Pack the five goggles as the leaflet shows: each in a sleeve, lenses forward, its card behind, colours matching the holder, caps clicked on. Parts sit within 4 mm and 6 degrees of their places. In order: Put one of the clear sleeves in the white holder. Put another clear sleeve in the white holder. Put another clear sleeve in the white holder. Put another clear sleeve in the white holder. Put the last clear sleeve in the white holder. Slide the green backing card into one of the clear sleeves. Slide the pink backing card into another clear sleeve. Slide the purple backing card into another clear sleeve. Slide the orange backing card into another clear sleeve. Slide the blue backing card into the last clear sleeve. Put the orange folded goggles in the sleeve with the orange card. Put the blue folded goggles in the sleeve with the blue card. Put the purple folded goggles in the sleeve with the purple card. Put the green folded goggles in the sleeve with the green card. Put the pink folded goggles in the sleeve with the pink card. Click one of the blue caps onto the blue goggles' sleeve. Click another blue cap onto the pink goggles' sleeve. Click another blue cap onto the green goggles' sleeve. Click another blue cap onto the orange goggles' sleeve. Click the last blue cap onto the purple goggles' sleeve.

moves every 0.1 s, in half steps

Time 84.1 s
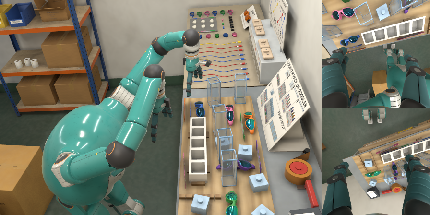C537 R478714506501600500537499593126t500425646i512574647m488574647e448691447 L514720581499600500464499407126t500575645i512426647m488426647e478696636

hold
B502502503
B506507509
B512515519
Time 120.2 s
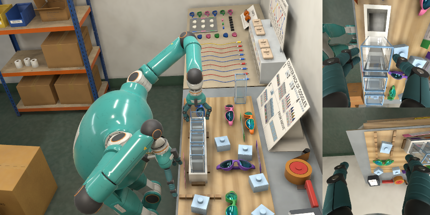C537 R488737459526597498509500600126t500425646i512574647m488574647e419718426 L515763573500600501600500491076t500547645i512454647m488454647e512698647

hold
L500486500
L502464501
L514448517t500501500i500499500m500498500
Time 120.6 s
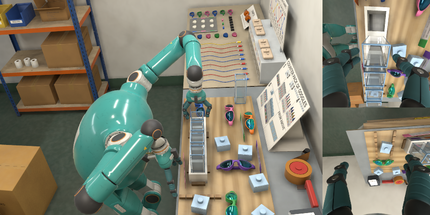C537 R488737459526597498509500600126t500425646i512574647m488574647e419718426 L516758574500600501600500491076t500547645i512454647m488454647e511697647

L535442543
L555448567t500503500i500497500m500497500
L571464582m500498500
L579482590e475516553
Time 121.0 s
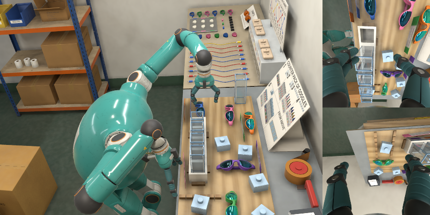C537 R488737459526597498509500600126t500425646i512574647m488574647e419718426 L529748589499600500600501491081t500550645i512451647m488451647e506698657

L580494594e476518549
L580500594e481520541
L579504592
L580506594
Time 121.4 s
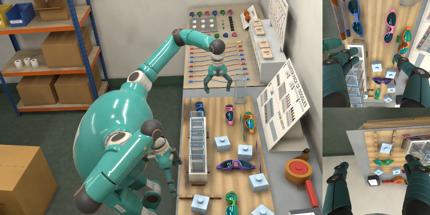C537 R488737459526597498509500600126t500425646i512574647m488574647e419718426 L546748609499600500600501491082t500550645i512451647m488451647e502702667

L580508594
L580508594
L579508592500498498500
L579508590
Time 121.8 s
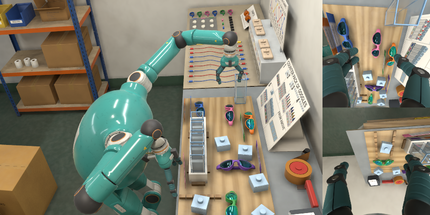C537 R488737459526597498509500600126t500425646i512574647m488574647e419718426 L564750630499600500600501492082t500550645i512451647m488451647e502707669

L576508587
L567506577e520502479
L556504563e521502477
L544502547
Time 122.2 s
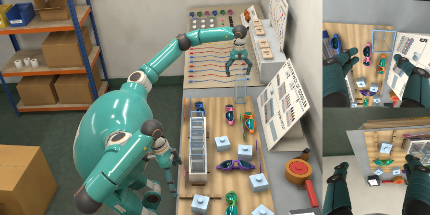C537 R488737459526597498509500600126t500425646i512574647m488574647e419718426 L577751646499600500600501492082t500550645i512451647m488451647e507709666

L532504533
L521502520
L508500508
hold
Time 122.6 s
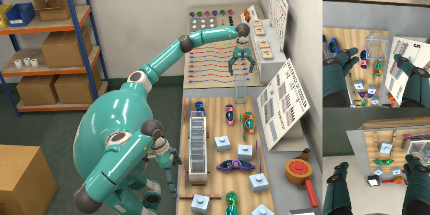C537 R488737459526597498509500600126t500425646i512574647m488574647e419718426 L581752650500600500600500492082t500550645i512451647m488451647e509710663

hold
hold
L501524504
L499548506
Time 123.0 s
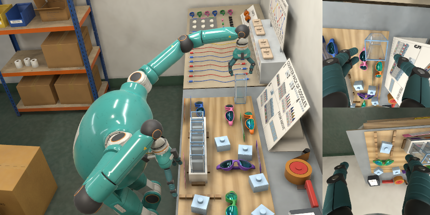C537 R488737459526597498509500600126t500425646i512574647m488574647e419718426 L581755651500600500600500492082t500550645i512451647m488451647e509710664

L499554506
L500542502t500494500i500504500m500504500
L500528500t500487500i500512500m500512500
L500518498i500512500m500512500
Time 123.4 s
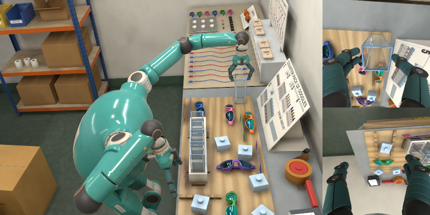C537 R488737459526597498509500600126t500425646i512574647m488574647e419718426 L581763651500600500600500492067t500542645i512458647m488458647e508714666

L500508500t500492500i500512500m500512500
L500498500t500498500i500502500m500502500
L498476499t500486498i500510499m500510499
L495454495500504500500t500473493i500518496m500518496
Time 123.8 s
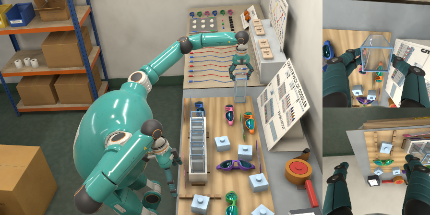C537 R489737459526597498509500600126t500425646i512574647m488574647e419718426 L580761651500600500600500492055t500536645i512464647m488464647e508714666

L479434482500524500500t500467490i500525494m500525494
L463430465499548502500t500469490
L453438458499572502500t500467489i500528493m500528493
L449458457499586502500t500468489
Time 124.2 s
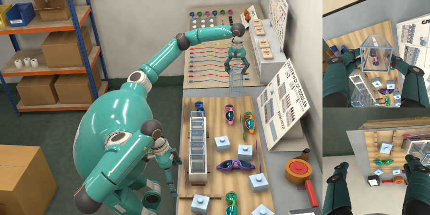C537 R488737459526597498509500600126t500425646i512574647m488574647e419718426 L572747644499600499588500452053t500535645i512464646m488465647e505709667

L446472453497592503500i500527493m500527493e479486515
L445478451495592503500e479490515
L445482451494592501500t500469490i500526494e485494514
L445486449494592501500e486496511
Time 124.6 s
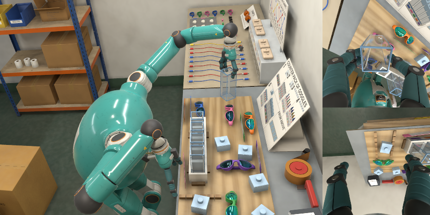C537 R488737459526597498509500600126t500425646i512574647m488574647e419718426 L560743633497600497537498407053t500535645i512464647m488465647e501707671

L443490450494592501500t500470490m500526494
L443492450494594501500
L443492450494594499500
L445496449492592500500
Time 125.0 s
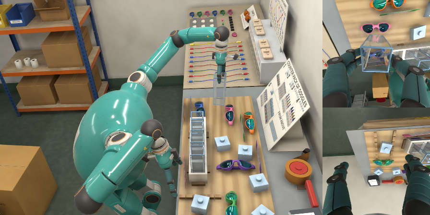C537 R488737459526597498509500600126t500425646i512574647m488574647e419718426 L548741622495600496468494405053t500535645i512465647m488465647e499707672

L445494449492592500500e498496500
L445496447492594500500
L445496447491592498500
L443498448489592498500i500525494m500525494
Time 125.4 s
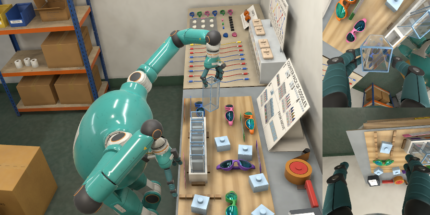C537 R488737459526597498509500600126t500425646i512574647m488574647e419718426 L535740610493600494415490449053t500535645i512464647m488465647e500707672

L443496450489588498500
L443502452491584498500e510500489
L448508453493566497500e508496490
L453514456494544499500
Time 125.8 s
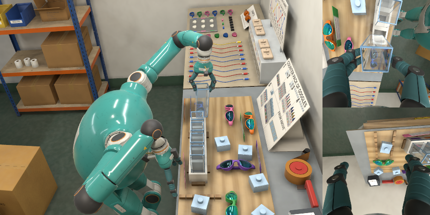C537 R488737459526597498509500600126t500425646i512574647m488574647e419718426 L523741600491599492400491502053t500535645i512464646m488465647e502707670

L466520469496524501500
L482524484498510500500
L492514494
hold
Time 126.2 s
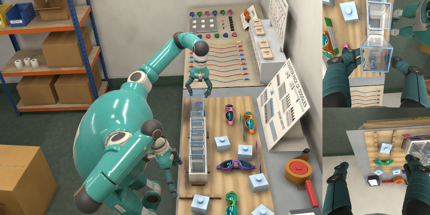C537 R488737459526597498509500600126t500425646i512574647m488574647e419718426 L520745596490599492401491510053t500535645i512464646m488465647e503708669

L500500500
hold
hold
L501510496
L501520494
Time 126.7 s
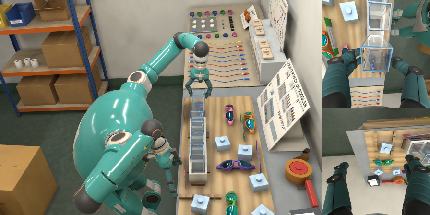C537 R488737459526597498509500600126t500425646i512574647m488574647e419718426 L520746596490599492401491509053t500535645i512464646m488465647e504708669

L499518494
L501510498
L505506503
L506502507
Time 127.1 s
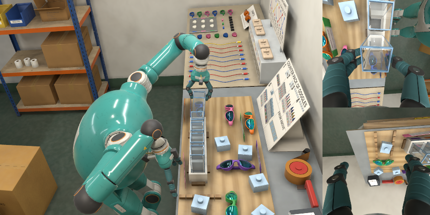C537 R488737459526597498509500600126t500425646i512574647m488574647e419718426 L520749596490599492401491509053t500535645i512464646m488465647e504710669

L498502499505498495500
L487504489509498488500
L481506482511500485500
L482510484509500488500
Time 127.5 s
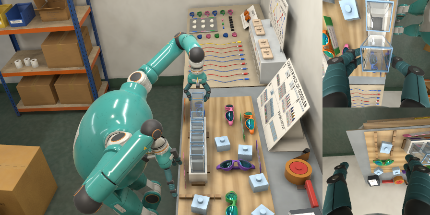C537 R488737459526597498509500600126t500425646i512574647m488574647e419718426 L517750594498600498400498508053t500535645i512464647m488465647e505708667

L490524492506500492500
L497536497
L500544498e503512503
L500546498e502512501
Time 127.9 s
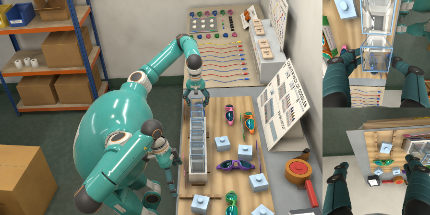C537 R488737459526597498509500600126t500425646i512574647m488574647e419718426 L517758593500600500400500508053t500535645i512464647m488465647e507709666

L500538500e502512501
L500526500
L500514500
hold
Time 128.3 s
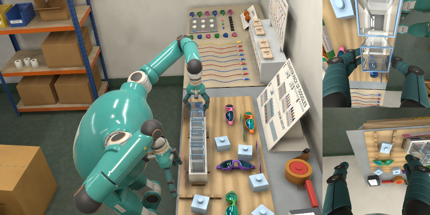C537 R488737459526597498509500600126t500425646i512574647m488574647e419718426 L517763593500600500400500508053t500535645i512464647m488465647e507711666

hold
Lt500477494i500519496m500519496
Lt500492499i500507499m500507499
Lt500501500i500499500m500499500
Lt500502500i500498500m500498500
Lt500503500i500497500m500497500
Lt500503500i500496500m500496500
Lt500510500i500491500m500491500
Li500493500
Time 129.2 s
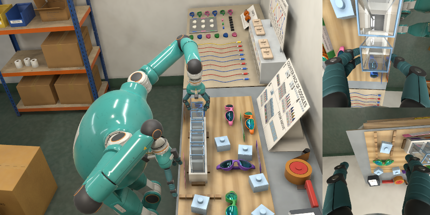C537 R488737459526597498509500600126t500425646i512574647m488574647e419718426 L517763593500600500400500508066t500541645i512458647m488459647e507711666

Lt500506500m500495500
hold
L500498500
hold
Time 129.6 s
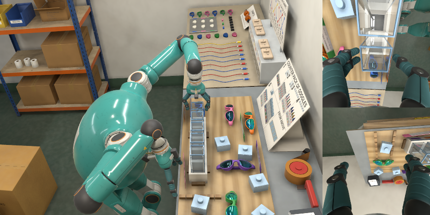C537 R488737459526597498509500600126t500425646i512574647m488574647e419718426 L517763593500600500400500508076t500547645i512454647m488454647e507711666

L500494500
L500476500
L505454497t500495500i500504500m500504500
L523442484504500501500t500489500i500511500m500511500
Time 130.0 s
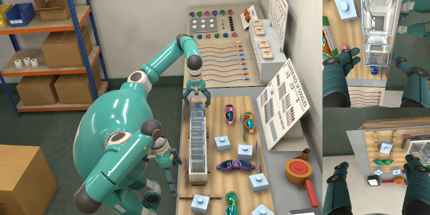C537 R488737459526597498509500600126t500425646i512574647m488574647e419718426 L518756592500600500400500508072t500545645i512456647m488456647e507710666

L545448471513500501500t500492500i500505500m500505500
L571480453520500499500t500498500i500502500e545480411
L591516440526500498500t500493500i500507500m500507500e544474391
L596544436530500497500t500488500i500512500m500512500e539476378
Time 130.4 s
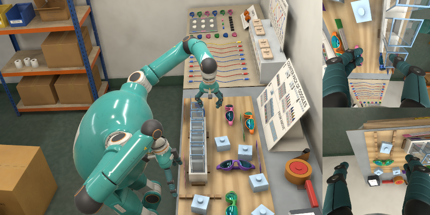C537 R489737459526597498509500600126t500425646i512574647m488574647e419718426 L534754582500599516400498508055t500536645i512464647m488464647e515705648

L594556437532500495500t500488500i500512500m500512500e533486371
L593570439532500495500t500488500i500512500m500512500e528502364
L591572442530500495500t500495499i500504499m500504499e521522364
L584576447530500495500t500483494i500513496m500513496e512534359
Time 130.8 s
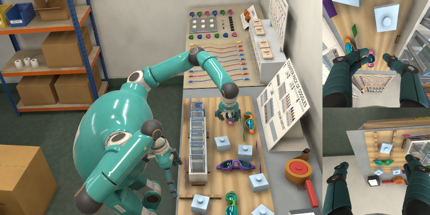C537 R488737459526597498509500600126t500425646i512574647m488574647e419718426 L554768570501592539400498507030t500523645i512476646m488475646e522706618

L577572451527500494500t500497500i500505500m500505500e503546364
L568560455521502495500t500492498i500507499m500507499
L555554464514502497500t500505503i500499502m500499502
L540538476507500496500t500495499i500504499m500505499
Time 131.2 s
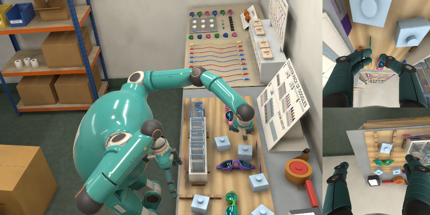C537 R488737459526597498509500600126t500425646i512574647m488574647e420718426 L567780561503586551400499507019t500517644i512482646m488481646e521718592

L527530485t500504502i500498501m500499501
L515516492
hold
hold
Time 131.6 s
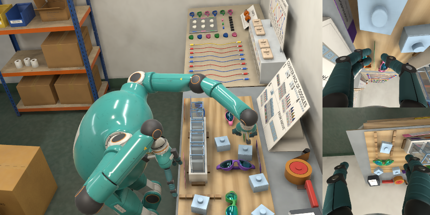C537 R488737459526597498509500600126t500425646i512574647m488574647e420718426 L569783560504585552400500507021t500520645i512481646m488481646e520723586

Lt500501500m500499500
hold
hold
L506522517
L510544533502500500500
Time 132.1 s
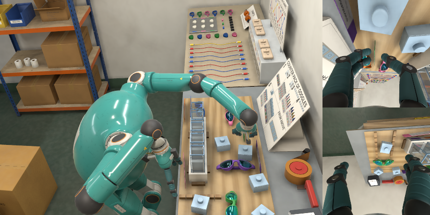C537 R488737459526597498509500600126t500425646i512574647m488574647e420718426 L570784561504585552400500507023t500520645i512481646m488481646e521723588

L508548533
L504536524
L501524514
L500514508t500496500i500504500m500504500
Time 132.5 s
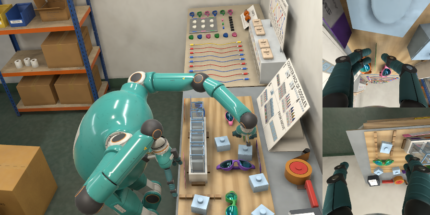C537 R488737459526597498509500600126t500425646i512574647m488574647e420718426 L571793567504585553400500507023t500520645i512481646m488481646e523726593

L501506504m500505500
Lt500496500i500505500
L500500500t500496500i500505500m500505500
Lt500496500i500505500m500505500
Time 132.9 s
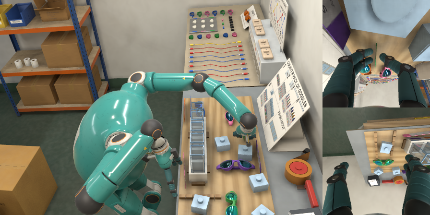C537 R488737459526597498509500600126t500425646i512574647m488574647e420718426 L571793567504585553400500507013t500515645i512486646m488486647e523727593

Lt500496500i500505500m500505500
Lt500496500i500505500m500505500
Lt500496500i500505500m500505500
Lt500496500i500505500m500505500
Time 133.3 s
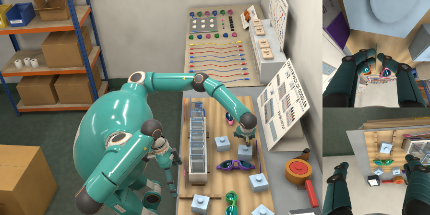C537 R488737459526597498509500600126t500425646i512574647m488574647e420718426 L571793567504585553400500507002t500511645i512491647m488492647e523726593

Lt500496500i500505500m500504500
Lt500499500i500501500m500501500
Lt500495498i500503498m500504498
L500498500t500491495i500507496m500507496
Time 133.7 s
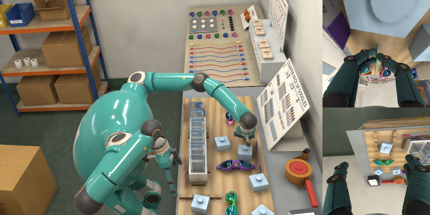C537 R488737459526597498509500600126t500425646i512574647m488574647e420718426 L571793567504585553400500507000t500509646i512493647m488494647e523726593

L498476500t500488493i500509495m500510495
L496450499498500500500t500489494m500509496
L482420494492500500500t500489495i500509496m500509496
L469400489486500501500
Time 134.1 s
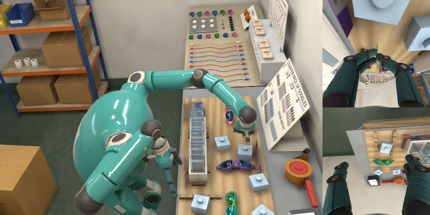C537 R489737459526597498509500600126t500425646i512574647m488574647e420719426 L569783567504586550400501507000t500508644i512494646m488494646e523720596

L460390487471500501500
L452390487455500500500e487414595
L448392488447500500500
L447394486447500500500
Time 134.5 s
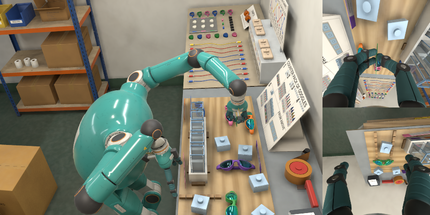C537 R488737459526597498509500600126t500425646i512574647m488574647e419718426 L560760563505597523400503507000t500508645i512494646m488494646e520702614

L445398484445500503500
L443398483445500503500
L438402482445500503500e472478589
L436404480445500501500e468482583
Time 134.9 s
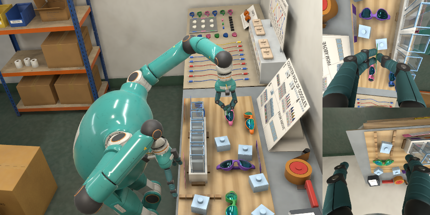C537 R488737459526597498509500600126t500425646i512574647m488574647e419718426 L547738558505598483400506506000t500508645i512494646m488494646e515695635

L431410477445500501500
L427416476447502502500
L424424475449502504500
L424434473456500504500
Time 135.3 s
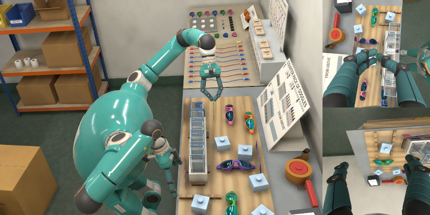C537 R488737459526597498509500600126t500425646i512574647m488574647e419718426 L531719552504584447400507504000t500508645i512494646m488494646e508695650

L428448474470500503500e478492530
L437464476482502500500e482484512
L457490481
L474510487
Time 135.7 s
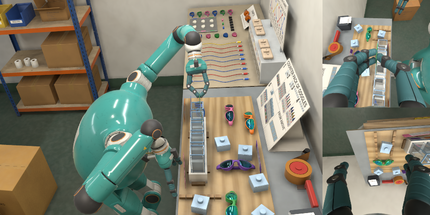C537 R488737459526597498509500600126t500425646i512574647m488574647e419718426 L518711547504575434400507503000t500508645i512494646m488494646e505693654

L490512494
hold
hold
hold
hold
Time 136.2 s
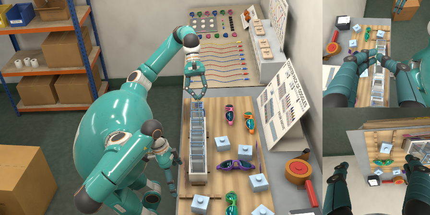C537 R488737459526597498509500600126t500425646i512574647m488574647e419718426 L516712546503575434400507503000t500508645i512494646m488494646e505693654

L505512497503504503500
L511524495505506505500
L513528495
L514520497
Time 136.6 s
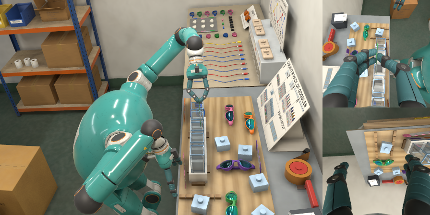C537 R489737459526597498509500600126t500425646i512574647m488574647e419718426 L518716545500577436400504506000t500508645i512494646m488494646e507695653

L514512499500502500500
L516504498500504500500
L511500495496504501500
L505500495492502500500
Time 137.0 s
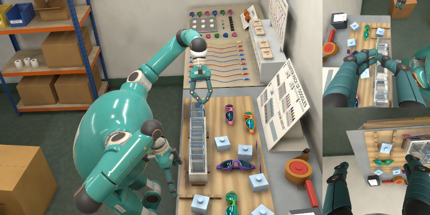C537 R488737459526597498509500600126t500425646i512574647m488574647e419718426 L521718545498576435400504508000t500508645i512494646m488495646e509697652

L502502510486502501500
L502502528480502501500
L505508538476502502500
L505514540476502504500e477540561
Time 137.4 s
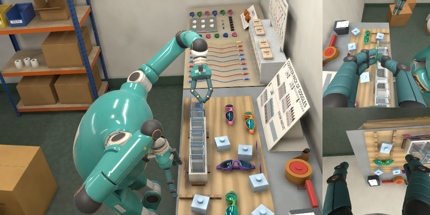C537 R488737459526597498509500600126t500425646i512574647m488574647e419718426 L522719549497566425400505508000t500508645i512494646m488495646e507703661

L502524534480502503500e474538557
L499536531482500502500e473536552
L497556523488498503500
L497574513492496502500
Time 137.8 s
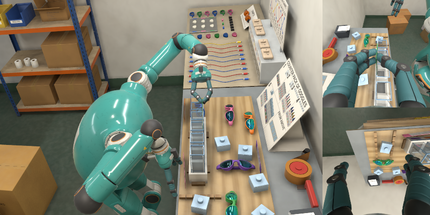C537 R488737459526597498509500600126t500425646i512574647m488574647e419718426 L522726556496556417400504507000t500508645i512494646m488495646e501711673

L497592505496494501500
L499596502
L498592500e500526510
L500580500e503522505
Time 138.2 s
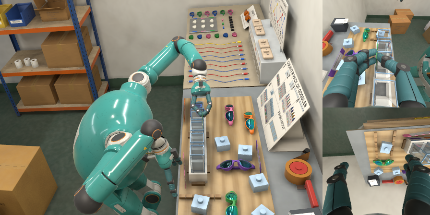C537 R488737459526597498509500600126t500425646i512574647m488574647e419718426 L521746556498554416400503505000t500508645i512494646m488495646e500718677

L500554500
L500528500
hold
hold
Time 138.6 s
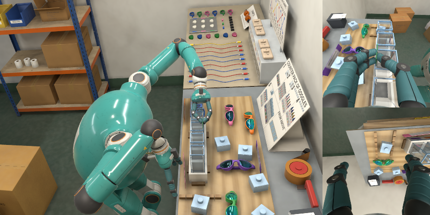C537 R488737459526597498509500600126t500425646i512574647m488574647e419718426 L521754556498554416400504505000t500508645i512494646m488495646e501721677

hold
R504520516502492501500t500505500i500495500m500495500 Lt500494497i500504498m500505498
R505542532503478503500t500509500i500491500m500491500 Lt500499500i500501500m500501500
R508558543505452505500t500511500i500489500m500489500 Lt500502500i500498500m500499500
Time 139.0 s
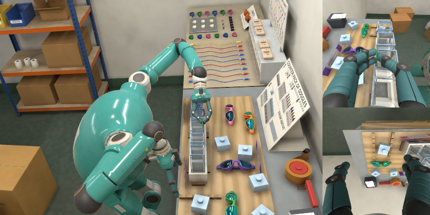C537 R489742463524597501502499600121t500430646i512568647m488568647e419718426 L521754556498554416400504505000t500508645i512494646m488494646e501721677

R509566549509426504500t500510500i500489500m500489500 L500494502t500503500i500497500m500497500
R508570552515414501500t500508500i500489500m500489500e497514497 L500476510t500504500i500496500m500496500
R508572552518410496500t500506500i500489500m500489500e503514497 L498458525502500500500t500507500i500492500m500491500
R510572553519410492500t500505500i500489500m500489500e507508496 L488446554506498501500
